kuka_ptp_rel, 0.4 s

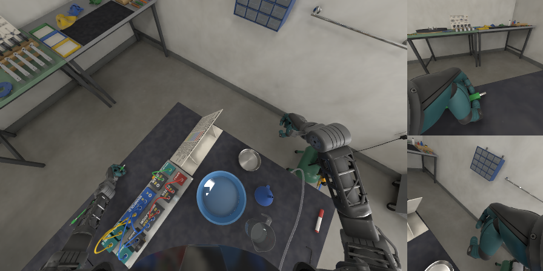R joints -7 45 6 127 34 -78 39, 469 -347 381, 4 16 -99, 97 -24 0, 12, tips 17 28 107, 17 66 107, 7 44 74, -10 41 66. L joints -20 33 -1 61 -37 -1 126, 344 553 -3, 41 -28 -87, -57 -82 0, 8, tips 18 -30 106, 18 -64 108, 6 -43 74, -10 -41 66. Torso joints 559. Base. Head 0 69. Camera 216 0 947, 36 0 -93, 0 -100 0

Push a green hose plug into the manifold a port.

R: GRIP(11.6)
L: PTP_REL {A1 0.02, A2 0.00, A3 -0.08, A4 0.05, A5 0.05, A6 -0.08, A7 -0.01}
L: GRIP(5.4)
L: SET_thumb({thumb_x -0.8, thumb_y 4.2, thumb_z 0.1})
L: SET_index({index_x -0.1, index_y 4.8, index_z 0.1})
